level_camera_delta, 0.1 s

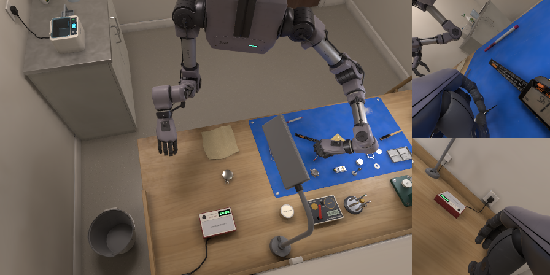R -119 1006 499, -3 97 -26, 23 -24 -94, 30, tips 15 24 124, 22 69 125, 5 69 125, -13 70 122, -33 71 109. L 562 1164 549, -29 94 -18, 87 18 -47, 0, tips 15 -38 109, 21 -51 110, 5 -45 63, -12 -42 56, -28 -40 51. Base. Camera 1178, 2 88 48, 100 -2 0

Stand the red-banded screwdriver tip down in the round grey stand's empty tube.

R500500500500500500501t500500500i500499500m500500500r500500500l500500500 L500505500t501494497i500506497m500500500r500500500l500500500 B500500500
